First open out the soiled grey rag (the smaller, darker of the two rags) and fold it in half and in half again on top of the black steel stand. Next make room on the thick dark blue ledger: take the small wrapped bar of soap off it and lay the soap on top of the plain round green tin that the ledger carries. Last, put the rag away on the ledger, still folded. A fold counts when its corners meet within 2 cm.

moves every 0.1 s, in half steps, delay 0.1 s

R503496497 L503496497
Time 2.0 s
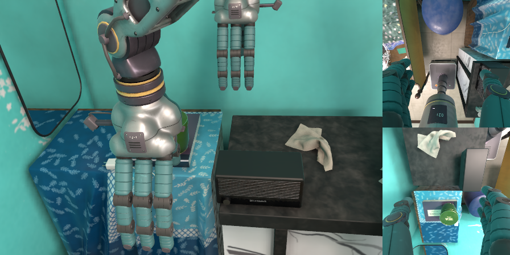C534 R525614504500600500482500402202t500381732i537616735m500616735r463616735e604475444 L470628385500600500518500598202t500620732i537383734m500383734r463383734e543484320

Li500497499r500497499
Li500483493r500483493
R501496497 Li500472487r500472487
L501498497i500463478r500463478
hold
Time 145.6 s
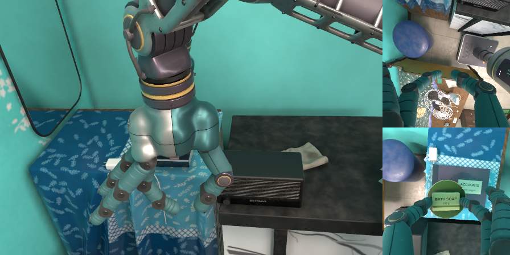C534 R463655509475597507508495600080t500444732i537625732m500552734r463625732e523525407 L484624372500600500600500500025t500528732i537336707m500474734r463336707e547478298

R501496497
R501498497
R501500497
R503502497
R503502497
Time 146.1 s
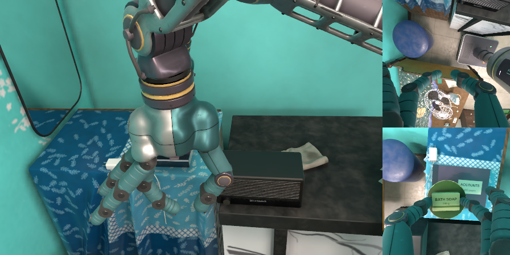C534 R463655509475597507508495600080t500444732i537625732m500552734r463625732e523526407 L484623372500600500600500500025t500528732i537336707m500474734r463336707e547478298

R501494497
hold
hold
R503496497
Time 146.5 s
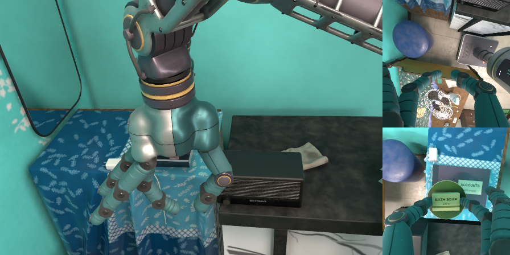C534 R463655509475597507508495600080t500444732i537625732m500552734r463625732e523526407 L484623372500600500600500500025t500528732i537336707m500474734r463336707e547478298

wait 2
Rt500506499m500490498r500499500
Rt500502500m500497500r500499500
Rt500499500m500501500r500501500
Rt500499500m500501500r500501500
Rt500498500m500502500
Rt500497500m500502500
Rt500493500i500509496m500507500r500509495
Rt500491500i500522488m500509500r500522488
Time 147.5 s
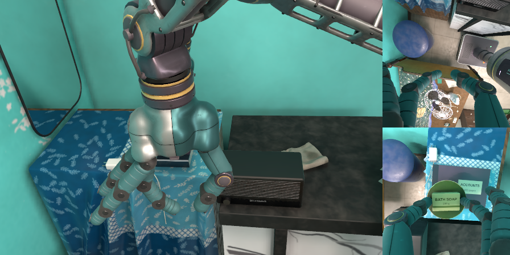C534 R463655509475597507508495600086t500441732i537625732m500555735r463625732e523526407 L484623372500600500600500500025t500528732i537336707m500474734r463336707e547478298

Rt500493500i500522487r500522487
Ri500521486r500521486
Rt500499500i500518487r500517487
Ri500514490r500515488
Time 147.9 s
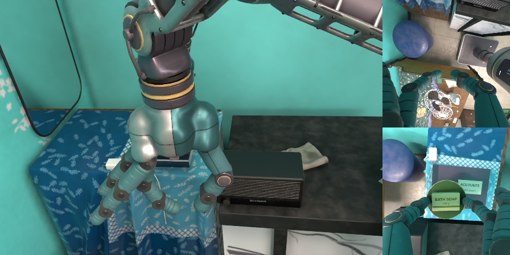C534 R463655509475597507508495600101t500434732i537651717m500563735r463651717e523526407 L484623372500600500600500500025t500528732i537336707m500474734r463336707e547478298

R503490497i500509493
R503468497i500504496
R506444498r500502498
R514422498i500504496e512474492
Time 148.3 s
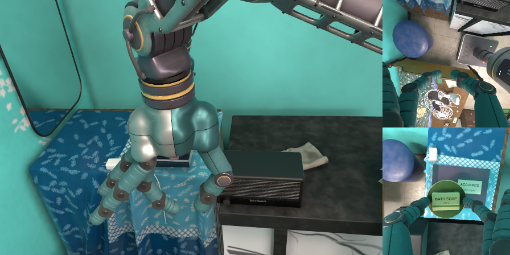C534 R463652509475596507509495599101t500434732i537660710m500563735r463663708e524522406 L484624372500600500600500500025t500528732i537336707m500474734r463336707e547478298

R532422500i500504496
R566446504i500504496
R597478509t500503500i500505496m500497500e525462507
R612500510t500509500m500491500e525468513
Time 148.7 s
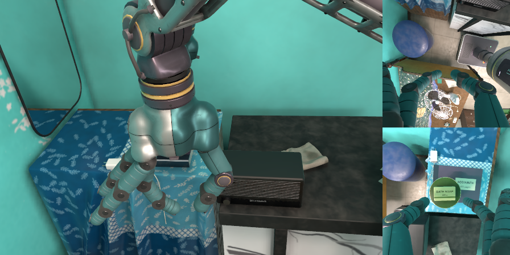C534 R473639510475596508509494599101t500434732i537658712m500563735r463664707e530513405 L484623372500600500600500500025t500528732i537336707m500474734r463336707e547478298

R614508510t500512500m500488500e523472518
R614512508t500512500m500488500e522476522
R613516506499500496500t500512500m500488500e521480525
R611522500498498494500t500501500m500499500e516488524
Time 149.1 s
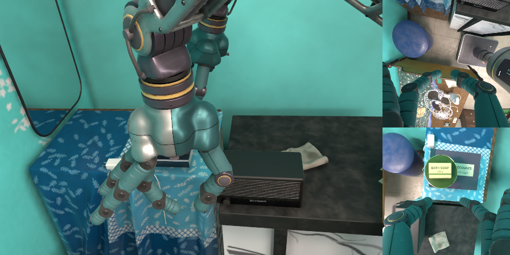C534 R493642511473596508508494600080t500444732i537662709m500553735r463664707e535506407 L484623372500600500600500500025t500528732i537336707m500474734r463336707e547478298

R609526494499494490500t500504499i500500499m500494499r500497503e509496522
R605528487498490486500t500503500i500502498m500497500r500501500e502502520
R603532482497486484500t500505500m500495500e497508518
R605534481497486484500t500505500m500497500r500501499e495510518
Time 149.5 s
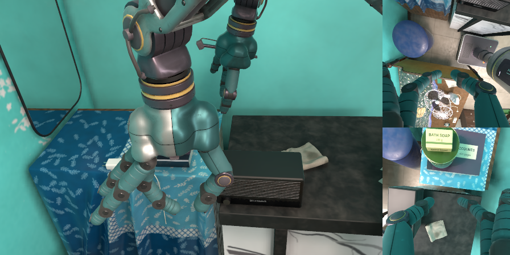C534 R518649510478597505502495600067t500450732i537659711m500545734r463664707e540501413 L484623372500600500600500500025t500528732i537336707m500474734r463336707e547478298

R605536479497486484500t500502500i500504496m500497500e495512518
R605534479499486484500t500505499i500500499m500492498r500498501e495512518
R604536477499486484500t500502500i500503497m500498500r500502498e493516517
R604534477497486484500t500501500i500506494m500502500r500506495e492518520
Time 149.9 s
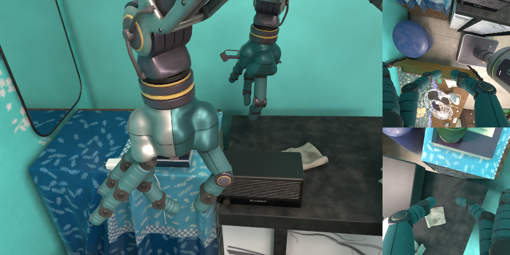C534 R540657506486599503491496599057t500455731i537657713m500539734r463658712e542501418 L484623372500600500600500500025t500528732i537336707m500474734r463336707e547478298

R602536478497486484500i500507494m500504501r500506494e491520524
R600538478499486484500i500506494r500505495e491520526
R596542478499486484500i500506494e490522526
R583546478498490488500e491524530
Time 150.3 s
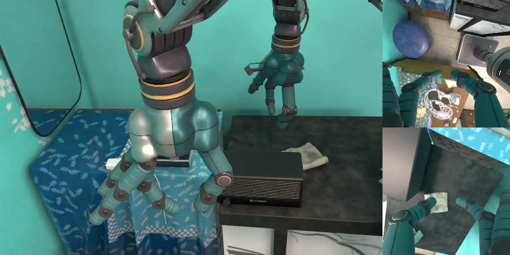C534 R561666502495600500479499598059t500455732i537660711m500542734r463663707e543503424 L484623372500600500600500500025t500528732i537336707m500474734r463336707e547478298

R567550474i500504496e492526534
R554556472501498496500i500504496e495526537
R546558473i500504496e498526540
R536550476i500504496
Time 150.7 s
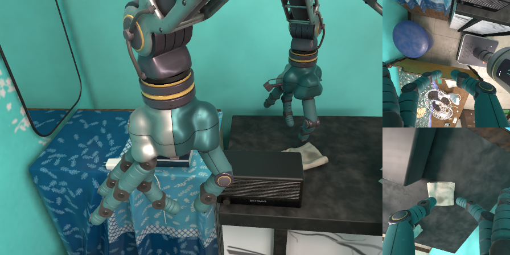C534 R573676498499600499476501597059t500455732i537657713m500543734r463664706e544506431 L484623372500600500600500500025t500528732i537336707m500474734r463336707e547478298

R530536482i500504496
R515516489i500504496
R506502494500502500500i500504497
hold
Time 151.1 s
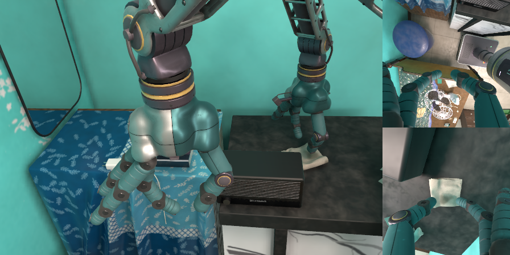C534 R578685494500600500475500597059t500455732i537654715m500542734r463664706e545508438 L484623372500600500600500500025t500528732i537336707m500474734r463336707e547478298

R501496497
Ri500506494
Ri500506494
R501498497i500506494
